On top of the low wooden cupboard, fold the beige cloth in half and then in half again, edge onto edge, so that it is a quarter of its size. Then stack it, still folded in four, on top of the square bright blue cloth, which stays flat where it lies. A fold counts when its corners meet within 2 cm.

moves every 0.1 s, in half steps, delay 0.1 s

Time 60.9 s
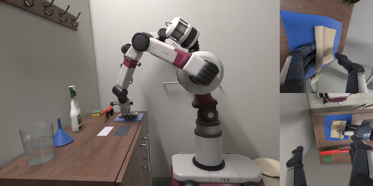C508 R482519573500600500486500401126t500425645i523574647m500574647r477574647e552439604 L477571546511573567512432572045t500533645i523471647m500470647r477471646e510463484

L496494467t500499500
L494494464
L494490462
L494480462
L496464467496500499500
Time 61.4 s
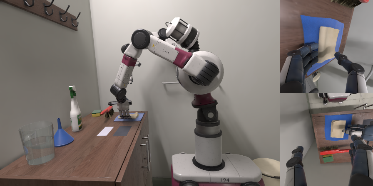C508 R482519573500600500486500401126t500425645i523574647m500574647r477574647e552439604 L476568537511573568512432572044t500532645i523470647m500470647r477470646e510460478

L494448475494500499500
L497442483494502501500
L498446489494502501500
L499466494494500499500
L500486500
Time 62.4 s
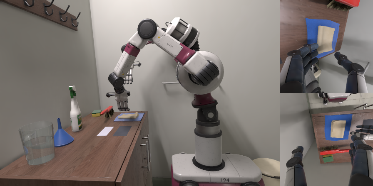C508 R482519573500600500486500401126t500425645i523574647m500574647r477574647e552439604 L475556533511577563512436576044t500532645i523470647m500470647r477470646e518451479

L527520568494504501500e502510527
L531522578493504503500e494516521
L534524583493506503500e491520519
L534522585493506503500e488524520
L531522580493506503500e493524527
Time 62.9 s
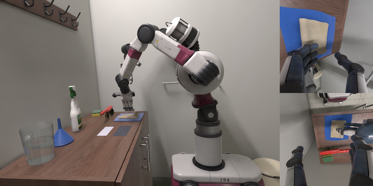C508 R482519573500600500486500401126t500425645i523574647m500574647r477574647e552439604 L484562553513581557518441579044t500532645i523470647m500470647r477470646e517455487

L528522572495504503500e495526532
L519524546498502502500e487528518
L506528521e483524503
L501532504
L500530500
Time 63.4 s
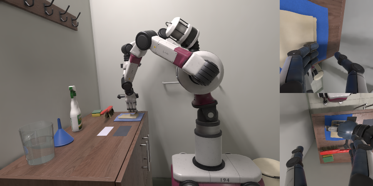C508 R482519573500600500486500401126t500425645i523574647m500574647r477574647e552439604 L488568564513582555520443580044t500532645i523470647m500470647r477470646e515460491

L500526500
L500518500
L500512500
hold
hold
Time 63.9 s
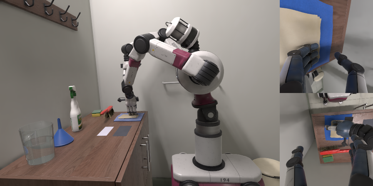C508 R482519573500600500486500401126t500425645i523574647m500574647r477574647e552439604 L488573564513582555520443580044t500532645i523470647m500470646r477470646e512465491

L500500500
L500492500
L500480500
L500462498
L497450491
L484450463504500499500
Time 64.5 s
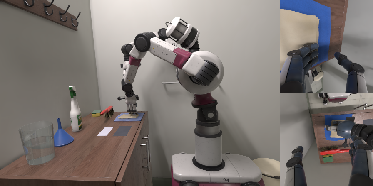C508 R482519573500600500486500401126t500425645i523574647m500574647r477574647e552439604 L488569564513582555520443580044t500532645i523470647m500470646r477470646e514462491

L471456434509500495500
L464460415513500496500
L465460411513502496500
L464458413513502496500
L462460412511500496500
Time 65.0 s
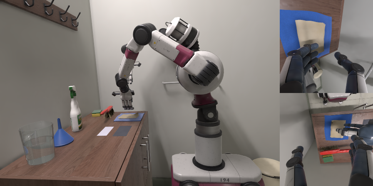C508 R482519573500600500486500401126t500425645i523574647m500574647r477574647e552439605 L481557548515577562519437575044t500532645i523470647m500470646r477470646e512455473

L462462412511500496500
L466462417511500498500
L472470436509500497500
L481480456506502499500
L489492480
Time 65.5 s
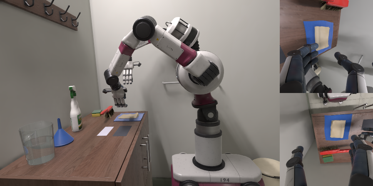C508 R483519573500600500486500401126t500425645i523574647m500574647r477574647e552439604 L472546526517570569517429568044t500532645i523470647m500470646r477470646e512453452

L497498493
hold
hold
hold
hold
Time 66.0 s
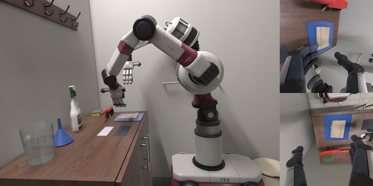C508 R482519573500600500486500401126t500425645i523574647m500574647r477574647e552439604 L471546524517570570518428567044t500532645i523470647m500470646r477470646e512453451

hold
hold
hold
hold
hold
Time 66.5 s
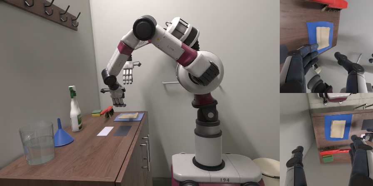C508 R482519573500600500486500401126t500425645i523574647m500574647r477574647e552439604 L471546524517570570518428567044t500532645i523470647m500470646r477470646e512453451

done
